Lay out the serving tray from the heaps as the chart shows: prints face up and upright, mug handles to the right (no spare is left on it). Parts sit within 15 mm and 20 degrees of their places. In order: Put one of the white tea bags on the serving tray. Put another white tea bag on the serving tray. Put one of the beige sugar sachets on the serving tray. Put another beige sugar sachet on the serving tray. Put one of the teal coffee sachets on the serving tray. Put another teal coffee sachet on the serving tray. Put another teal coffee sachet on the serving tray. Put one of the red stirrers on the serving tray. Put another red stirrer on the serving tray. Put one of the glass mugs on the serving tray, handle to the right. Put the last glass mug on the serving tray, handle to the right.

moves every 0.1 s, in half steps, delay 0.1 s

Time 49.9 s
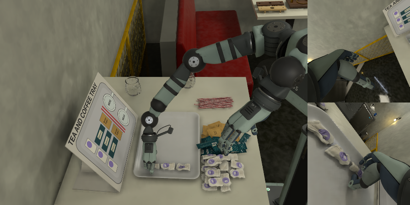C542 R482768444499600491491491401023t513515590i513564591m505536562r492534555e529676498 L544655380500600500591500542080t513510603i518411604m503411605r489410602e631590370

R514440506500502500500t499494501i499506501e488440528
R534442518t499492504i499508504e493430545
R561460536500504500500e500438558
R582480549499508501500e508450570
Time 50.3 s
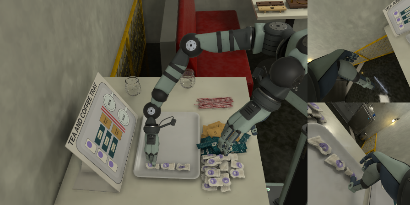C542 R487757447499600491490491401032t512509593i513571594m505536562r492534555e527663505 L544655379500600500591500542080t513510603i518411604m503411605r489410602e632590370

R592490553499508501500e515462571 Le493500501
R595492553500506500500e519474570
R595492550500506500500e525476570
R593492552499506501500
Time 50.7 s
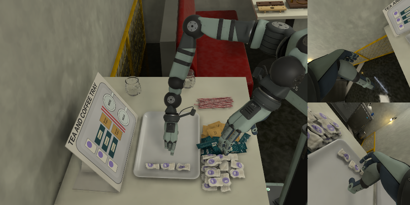C542 R506755458497600491484490402036t512506594i512573595m505536562r492534555e530653521 L544655380500600500591500542080t513510603i518411604m503411605r489410602e632590370

R592494553499506501500
R592496553499508499500
R592496553499508499500
R595496553499506501500
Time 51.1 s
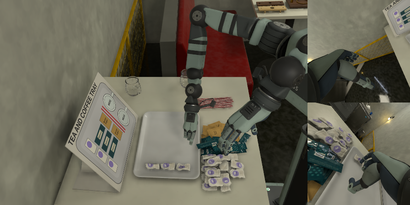C542 R526754470496599490478489403036t512506594i512573595m505536562r492534555e538651536 L544655380500600500591500542080t513510603i518411604m503411605r489410602e631590370

R593494555500506503500e572516581
R591492552499508501500e579514580 Le496502498
R585492543497506500500e547496541
R580494540500506500500e511484506
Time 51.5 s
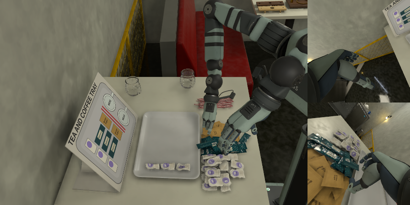C542 R546752481494599488473487405036t512506594i512573595m505536562r492534555e554654554 L544655380500600500591500542080t513510603i518411604m503411605r489410602e631590370

R579496546500506500500
R578498547500506500500
R563510537500506500500
R546526525
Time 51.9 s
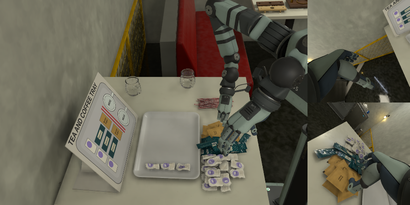C542 R562752490494599489469487406036t512506594i512573595m505536562r492534555e556651555 L544655379500600500591500542080t513510603i518411604m503411605r489410602e631591370

R524534513
R510534504
R504524499
R503512497
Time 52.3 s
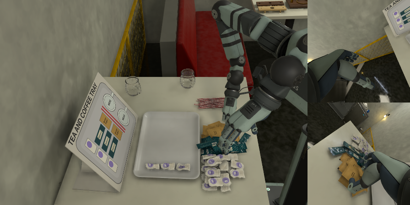C542 R566759493493599488468487406036t512506594i512573595m505536562r492534555e563659560 L544655380500600500591500542080t513510603i518411604m503411605r489410602e631590370

hold
hold
hold
hold
hold
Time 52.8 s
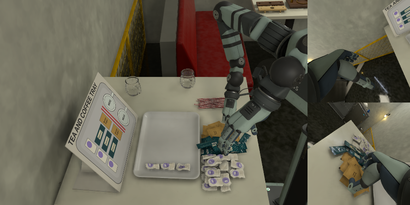C542 R566760493493599488468487406036t512506594i512573595m505536562r492534555e565660561 L544655380500600500591500542080t513510603i518411604m503411605r489410602e631590370

R501498499
hold
hold
R503508500
R503518500
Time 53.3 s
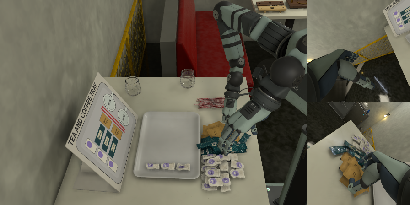C542 R566760492494599488468487406036t512506594i512573595m505536562r492534555e565660561 L544655380500600500591500542080t513510603i518411604m503411605r489410602e631590370

R504520499
R504518499
R501516499
R500514497t500501498i500499498
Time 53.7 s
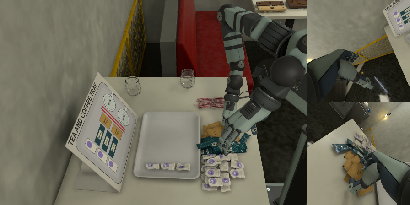C542 R567764492493599488468487406036t512506594i512573595m505536562r492534555e570665564 L544655380500600500591500542080t513510603i518411604m503411605r489410602e631590370

R503508497501500501500t500503498i500498499
R503504497t500501500i500499500m500500499r500500499
R501504499t500501499i500499499m500501500r500499500
R501502499t501503498i501496497m500501500r500500501
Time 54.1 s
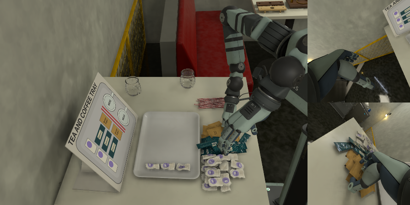C542 R567766492493599489468487406033t512508593i512571594m505536562r492534555e573667564 L544655380500600500591500542080t513510603i518411604m503411605r489410602e631590370

Rt500501499i501500500m500500499r499500500
Rt500501499i500501500r500501499
R501500499t500501499i500499499m500499500r500500499
Rt501505499i500494498m500500501r501500500
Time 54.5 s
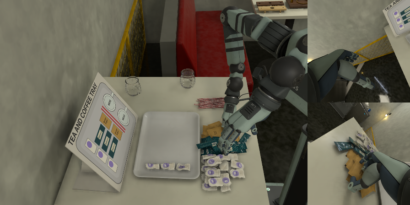C542 R566767492493599489468487406031t513510592i513570594m505537561r491534555e573668565 L544655380500600500591500542080t513510603i518411604m503411605r489410602e631590370

Rt501508499i501491498r500500501
Rt501511500i501490500
Rt501510500i501489500
Rt501508500
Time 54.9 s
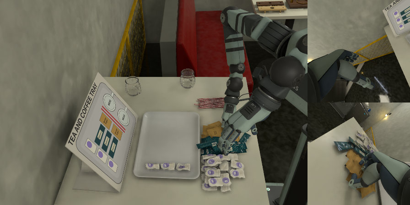C542 R566767492493599489468487406018t514518591i514561592m505537562r492534556e574668565 L544655380500600500591500542080t513510603i518411604m503411605r489410602e631590370

hold
Rt501504500i501496500
Rt499496500i500498500
Rt499495499i500497499m500500499r500500499
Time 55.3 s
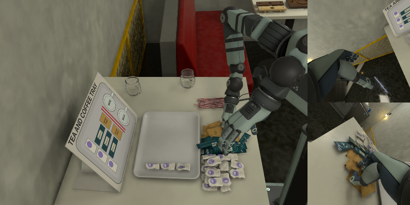C542 R566767492493599489468487406008t515525591i515554592m505537562r492534556e574668565 L544655380500600500591500542080t513510603i518411604m503411605r489410602e631590370

Rt499496499i500497499
hold
Rm500500499r500500499
hold
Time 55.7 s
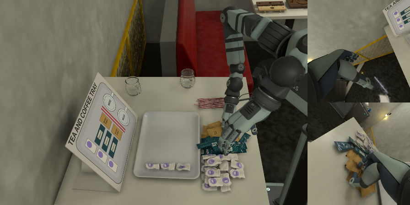C542 R566767492493599489468487406011t514520590i515551591m505537561r492534555e574668565 L544655380500600500591500542080t513510603i518411604m503411605r489410602e631590370

hold
hold
R509494497
R516490496
R516486496
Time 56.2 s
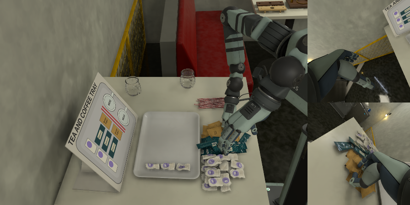C542 R567767492493599489468487406011t514520590i515551591m505537561r492534554e573668565 L544655380500600500591500542080t513510603i518411604m503411605r489410602e631590370

R514478495
R511466497
R507456499
R504456499
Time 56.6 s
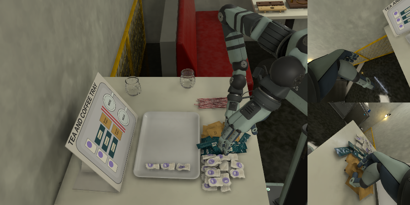C542 R569762491493599489468487406011t514520590i515551591m505537561r492534554e569664563 L544655380500600500591500542080t513510603i518411604m503411605r489410602e631590370

R503462497
R501476499
hold
Rt501503500i500502500m500500502r500500501
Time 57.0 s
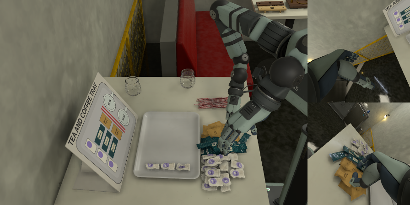C542 R570754491493599489468487406011t514520590i515551591m505537561r492534554e561657559 L544655380500600500591500542080t513510603i518411604m503411605r489410602e631590370

Rt501505500
hold
Rt500500499i500499500
Rt500499500i500499500m500500499
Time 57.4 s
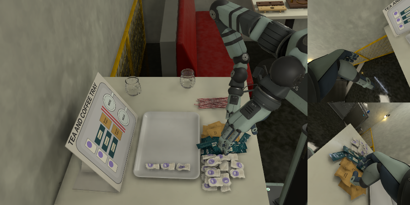C542 R570754491493599489468487406008t514524590i515553591m505537562r492534555e561657559 L544655380500600500591500542080t513510603i518411604m503411605r489410602e631590370

Rr500500499
Rt500502501i500500501m499500500r500500501
Rt500500501i500499500m500500501r500499500
Rt500501500m500500499
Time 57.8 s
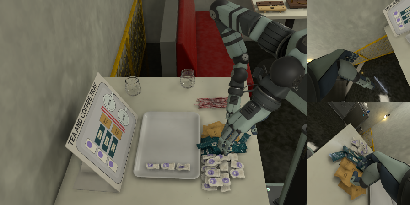C542 R570754491493599489468487406008t514524590i515552591m505537562r492534555e561657559 L544655380500600500591500542080t513510603i518411604m503411605r489410602e631590370

Rt500502500i500501500m501500500
Ri500501500
Rm500500501
Rr500501501
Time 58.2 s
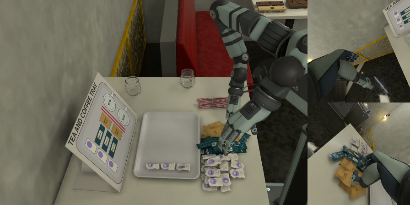C542 R570754491493599489468487406006t514526591i515552592m506536562r492533555e561657559 L544655380500600500591500542080t513510603i518411604m503411605r489410602e631590370

hold
hold
hold
hold
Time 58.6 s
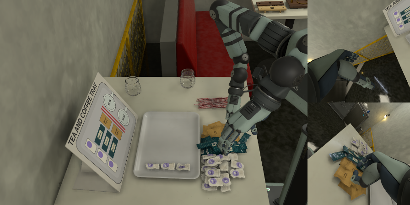C542 R570754491493599489468487406006t515526591i515552592m505536562r492534556e561657559 L544655380500600500591500542080t513510603i518411604m503411605r489410602e631590370

hold
hold
hold
hold
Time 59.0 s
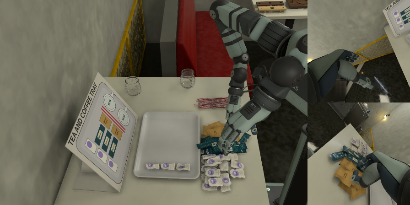C542 R570754491493599489468487406006t515526591i515552592m505536562r492534556e561657559 L544655380500600500591500542080t513510603i518411604m503411605r489410602e631590370

hold
hold
hold
hold
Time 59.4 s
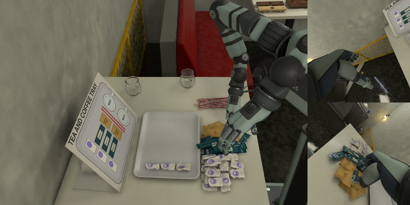C542 R570754491493599489468487406006t515526591i515552592m505536562r492534556e561657559 L544655380500600500591500542080t513510603i518411604m503411605r489410602e631590370

R504500499t500499500i500501500
R506508500499496501500t500496500i499504500
R507514504500492503500t500492500i499508500
R507518504500490503500t499490500i498510500
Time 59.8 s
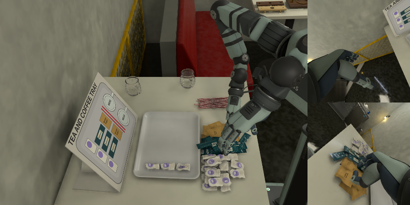C542 R570755491492599488470486406009t514524591i515555592m505536562r492534556e562658560 L544655380500600500591500542080t513510603i518411604m503411605r489410602e631590370

R508520503500490503500t499489501i499511500
R508522506498490504500t497490501i499509500
R507520504498490504500t498494500
R506520500
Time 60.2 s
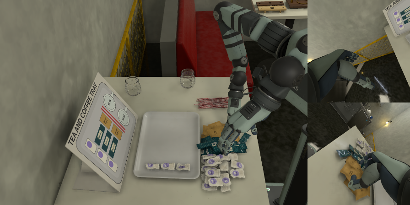C542 R571760492491599487477485404027t513512592i513567592m505536562r492534556e565661562 L544655380500600500591500542080t513510603i518411604m503411605r489410602e631590370

R501518499501498501500t500499499
R500516497
R500516497t501499500
R500518497
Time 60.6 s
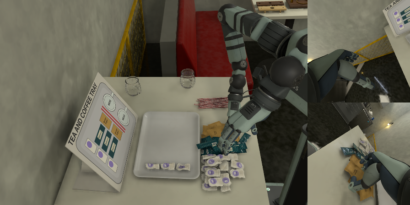C542 R571764492490599487479485403029t512510591i513568592m505536562r492534556e570665564 L544655380500600500591500542080t513510603i518411604m503411605r489410602e631590370

R500516497
R503508497
hold
hold
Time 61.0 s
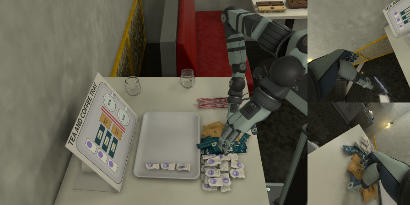C542 R571767492490599487479485403030t513510591i513568592m505536562r492534556e575668565 L544655380500600500591500542080t513510603i518411604m503411605r489410602e631590370

Rt500501500i500498500
Rt500504500i500495500
Rt501508500i501491500
Rt501510500i501489500
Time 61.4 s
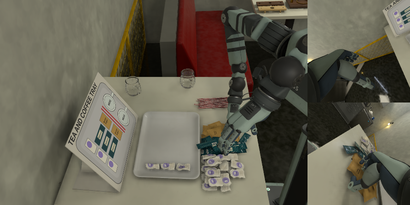C542 R571767492490599487479485403028t513511591i513566592m505536562r492534556e575668565 L544655380500600500591500542080t513510603i518411604m503411605r489410602e631590370

Rt501511500i501489500
Ri501489500
R501500499i501495500
Rt501504500i501495500
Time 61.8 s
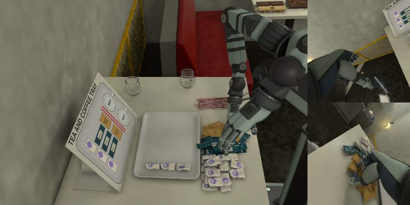C542 R571767492490599487479485403009t514523591i515553592m505536562r492534556e575668565 L544655380500600500591500542080t513510603i518411604m503411605r489410602e631590370

Rt500506500
Rt500497499i500497499r500500499
Rt500498499i500496499m500500498r500500498
Ri500496499
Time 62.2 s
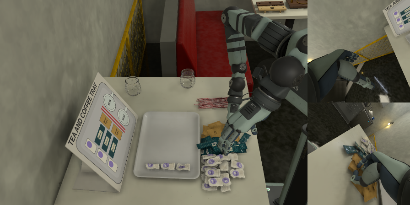C542 R571767492490599487479485403005t514525591i515549592m505536562r492534556e575669565 L544655380500600500591500542080t513510603i518411604m503411605r489410602e631590370

Rt500500499m500500497r500500497
hold
Rt500501500i500498500m500500498
Rr500500499
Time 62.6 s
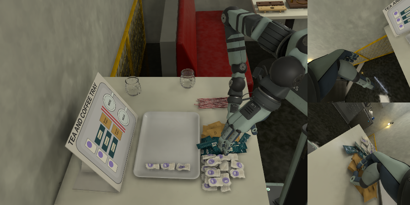C542 R571767492490599487479485403004t514524590i516546591m505536559r492534553e575669565 L544655380500600500591500542080t513510603i518411604m503411605r489410602e631590370

Rt500501500
R503492500t500502500i500498500
R503480503
R504472504500498500500t500505500i499503500m500501503r500500504
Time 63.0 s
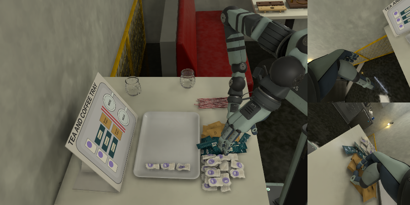C542 R571766492490599487479485403002t514526590i516544591m505536558r492534552e574668565 L544655380500600500591500542080t513510603i518411604m503411605r489410602e631590370

R505472509i500503500
R505480509t500503500
R504488507i499503500m500500502r500500501
hold
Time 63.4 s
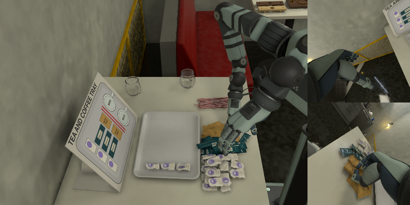C542 R571761494491599487480486403000t514530590i516547591m505537561r492534556e566662562 L544655380500600500591500542080t513510603i518411604m503411605r489410602e631590370

R503496500
Ri500501500
hold
hold
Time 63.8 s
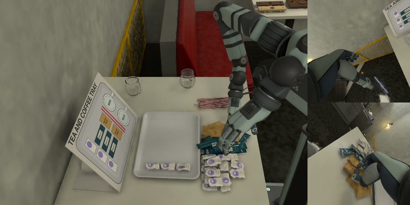C542 R572761494490599487480485403001t514530590i515549591m506537562r492534556e565661561 L544655380500600500591500542080t513510603i518411604m503411605r489410602e631590370

hold
R504506504500504503500t500498500i499502500
R507514507500506506500t500496500i499504500
R507516507500504506500
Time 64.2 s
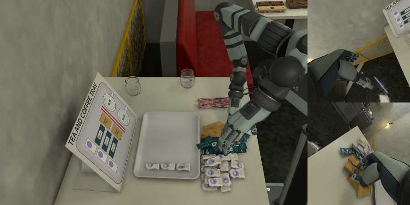C542 R572762495489599487479485403002t514529590i515550591m506537562r492534556e566662562 L544655380500600500591500542080t513510603i518411604m503411605r489410602e631590370

R504516504
R500516500500502503500
R499516499
R500516497500500500500
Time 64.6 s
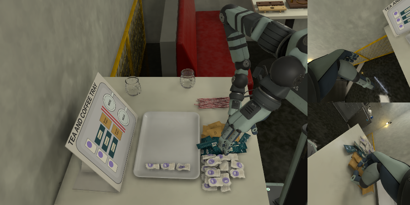C542 R572765495486598487477484404006t514526590i515553591m506537562r492534556e572666564 L544655380500600500591500542080t513510603i518411604m503411605r489410602e631590370

R500514497
R501508499
hold
hold
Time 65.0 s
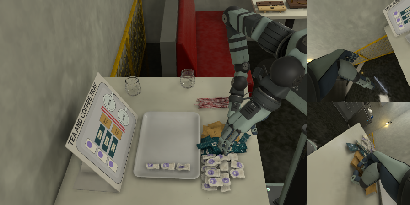C542 R572768495487598487477484404006t514526590i515553591m506537562r492534556e576669565 L544655380500600500591500542080t513510603i518411604m503411605r489410602e631590370

Rt500502500i500499500
Rt500505500i500495500
hold
Ri500495500
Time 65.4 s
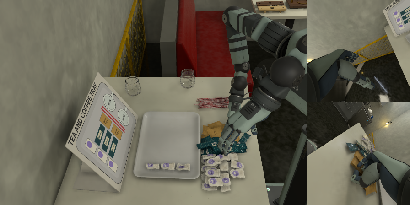C542 R572768495487598487477484404003t514528590i515551592m506537562r492534556e576669565 L544655380500600500591500542080t513510603i518411604m503411605r489410602e631590370

Rt500502500i501495500
Rt500502500i501495500
Rt500502500i501495500
Rt500503500i500495499
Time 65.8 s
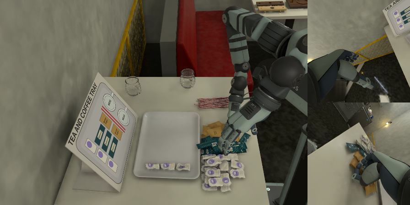C542 R572768495487598487477484404000t514531590i516545592m506537562r492534556e576669565 L544655380500600500591500542080t513510603i518411604m503411605r489410602e631590370

Rt500504500i500495499
Rt500504500
Rt500505500
Rt501502499i501498498
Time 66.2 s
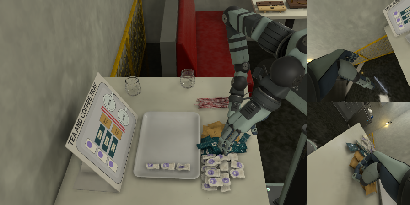C542 R572768495487598487477484404000t514533591i516543593m506537562r492534556e576669565 L544655380500600500591500542080t513510603i518411604m503411605r489410602e631590370

Rt501504497i501495496m500500499r500500498
Rt501505497i501494496m500500497
Ri501494496r500500497
Rm500500497
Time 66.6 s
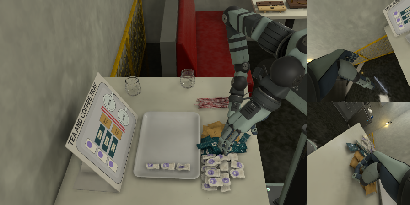C542 R572768495487598487477484404000t514533591i516543592m506537560r492534554e576668565 L544655380500600500591500542080t513510603i518411604m503411605r489410602e631590370

Rm500500497r500500498
Rr500500498
Rm500500497r500500498
Rr500500498
Rm500500498r500500498
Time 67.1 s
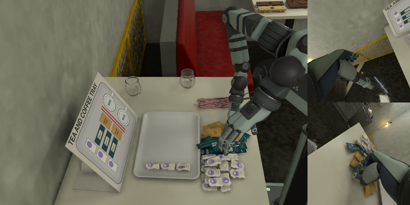C542 R572768495487598487477484404000t514533591i516543592m506537556r492534551e576668565 L544655380500600500591500542080t513510603i518411604m503411605r489410602e631590370

R503492503m500500498r500501498
R505486509
R508480512r500501499
R508476512
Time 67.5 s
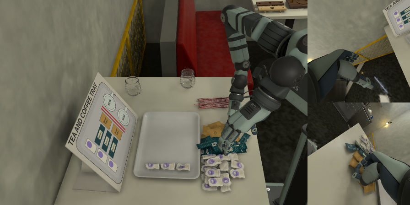C542 R572766496487598487477484404000t514533591i516543592m506537554r492535549e574667565 L544655380500600500591500542080t513510603i518411604m503411605r489410602e631590370

R508476512
R508478509
R507484504
R504490502
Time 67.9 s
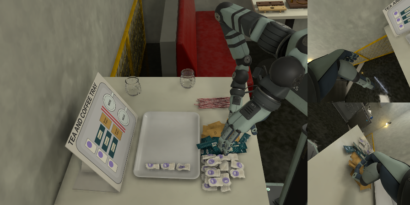C542 R573761499487598487477484404000t514533591i516543592m506537554r492535548e567662562 L544655380500600500591500542080t513510603i518411604m503411605r489410602e631590370

R503496500
hold
hold
hold
